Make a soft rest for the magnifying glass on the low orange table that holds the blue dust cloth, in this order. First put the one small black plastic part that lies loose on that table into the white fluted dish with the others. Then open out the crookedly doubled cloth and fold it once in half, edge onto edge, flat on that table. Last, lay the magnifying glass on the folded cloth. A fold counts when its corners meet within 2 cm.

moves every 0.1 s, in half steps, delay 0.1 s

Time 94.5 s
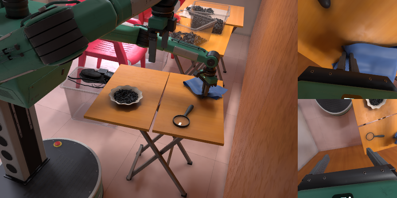C536 R514595445500600500537501593110e456552373 L592700546500600500465500594010e503633575

L498488501500498500500
L494448508499490498500
L493402517499482498500
L492378521500478500500
L492376521501478502500e502454518
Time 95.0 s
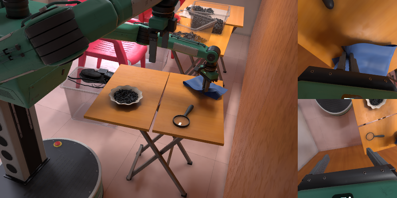C536 R515595445499600500537501593110e456552373 L591687549501600500457501590010e502627580

L492376521501478502500e503450516
L492376521500478500500
L493376517500478500500
L495376516500476500500
L497374511500474500500
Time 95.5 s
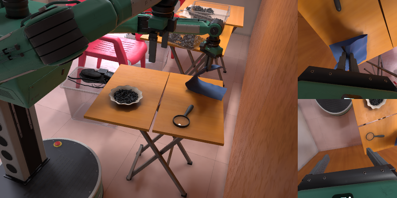C536 R515595445499600500537501593110e456552373 L590656554501600500440501580010e502616584

L499374509500468500500
L499374504500464500500
L502374499502462499500e526440471
Re503504501 L504374499503462501500e522422470
L501376497500462500500e518414471
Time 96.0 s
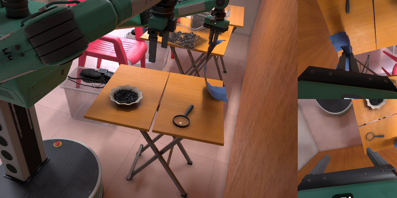C536 R515595445499600500537501593110e456552373 L590624556501600500419500558010e507601579

L490388501500462500500e500414487
L473414508502464499500e483422512
L449478518499476498500e457464556
L428548525e441518584
L417588529e430546591
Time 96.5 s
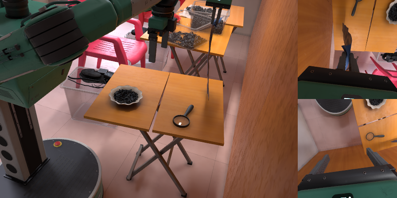C536 R514595445500600500537500593110e456552373 L584606558501600501406501533010e500589588

L414592525499502503500
L412588520
L411586518
L412588520
L412588521
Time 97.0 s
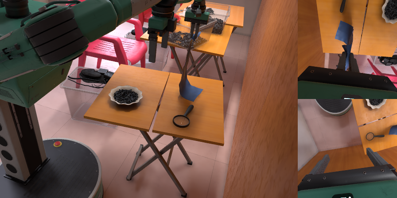C536 R515595445499600500537501593110e456552373 L562630564501600501406501534010e480599608

L412588521
L412586520
L414586519
L414586519
L414586519
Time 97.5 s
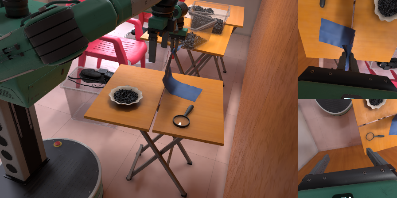C536 R514595445499600500537501593110e456552373 L541653570501600501406501534010e458600619

L414584519e430494524
L414584519e435494519
L414584519498500501500e438494516
L414584521e443488512
L416582520
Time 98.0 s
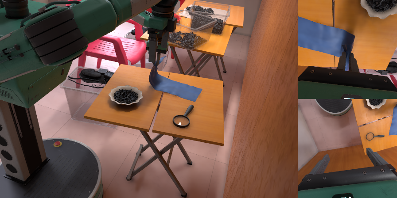C536 R514595445499600500537501593110e456552373 L519676575501600500406501534010e441598624

L430568516
L449548510500500500520
L472522505
L490500501500500500534
L496480501
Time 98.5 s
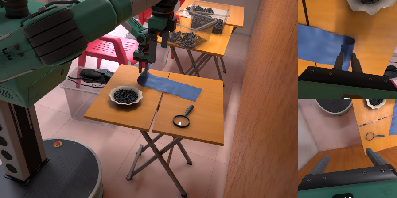C536 R515595445499600500537501593110e456552373 L506690579501600500406501534040e435595624

L494464502
L488442502
L483430512
L466444551e427488502
L454478588e413486498
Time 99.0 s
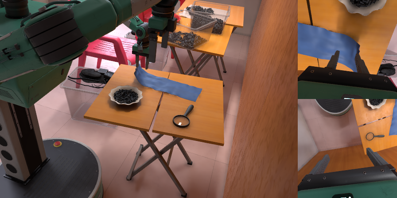C536 R515595445499600500537501593110e456552373 L503678581501600500406501534046e423593625

L460536572e453490498
L474584531e510500499
L490604503e545506503
L496598499e547518502
L498556501e534514500
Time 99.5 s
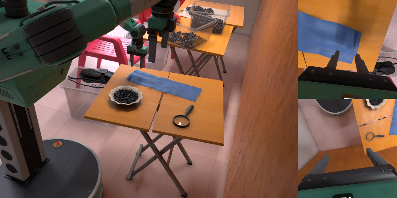C536 R515595445499600500537501593110e456552373 L497693593500600500406500534046e423593625

L496518499e513506500
Le508496499
hold
L500500500
hold
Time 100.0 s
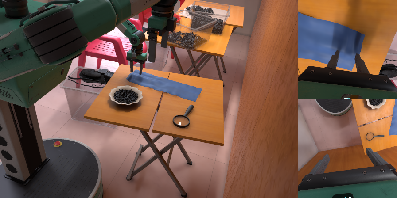C536 R514595445500600500537500593110e456552373 L496698593501600500406501534046e425593625

L497502503500502500500
L495504504500506500500
L495506506500508500500
L497508505500508500500
L497508503500508500500
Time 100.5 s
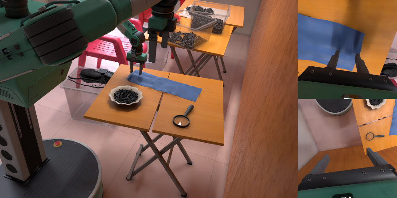C536 R514595445500600500537501593110e456552373 L496700594500600500407500537046e425593625

L495508504500508500500
L495508504
L498508501
L500508500
L500508500
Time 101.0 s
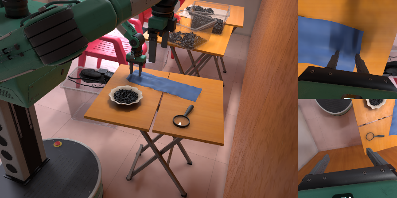C536 R514595445500600500537501593110e456552373 L496703594500600500409500542046e427593625

L497508499
L497508499
L497508499
L497498499
hold
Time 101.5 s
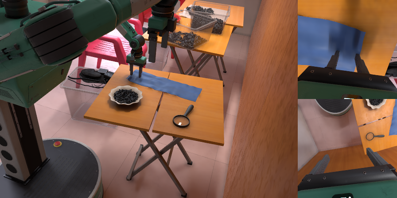C536 R514595445500600500537500593110e456552373 L496704595500600500409500542046e428593625

hold
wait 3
L498502501
L498504501
hold
hold
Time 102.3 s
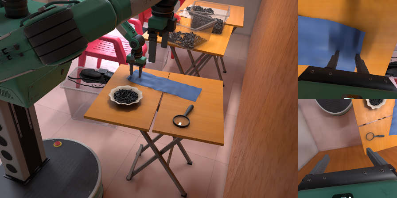C536 R514595445500600500537500593110e456552373 L496704595500600500409500542046e428593625

L498504501500500500500
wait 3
L496504501500500500490
L498504501501500502490
L497504499501500502490
L499504498500500500493
L501504497500500500490
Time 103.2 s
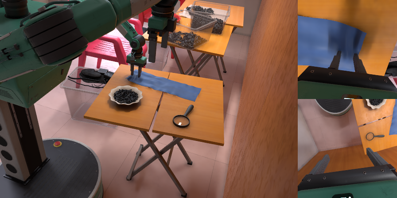C536 R514595445500600500537501593110e456552373 L496704594499600500409499542031e429593625

L501504497500500500490
L501504497500500500490
L499504498500500500490
L499504498500500500491
L502504499500500500494
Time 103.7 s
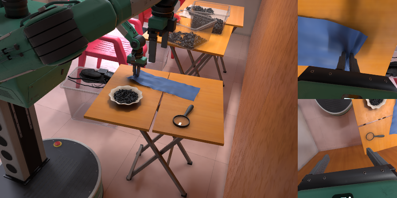C536 R514595445500600500537501593110e456552373 L497704594499600500409499541009e429593625

hold
L501502497
hold
L499500498
hold
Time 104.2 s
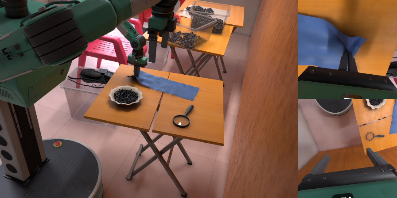C536 R515595445500600500537501593110e456552373 L497704594499600500409499541004e430593625

L498498501
L498496501
L499492498
L499486498
L499480498
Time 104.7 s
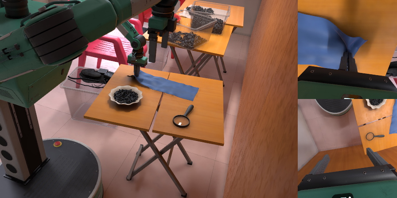C536 R515595445499600500537501593110e456552373 L497704594499600500409499541003e429593625

L499478498
L499484498
hold
hold
hold
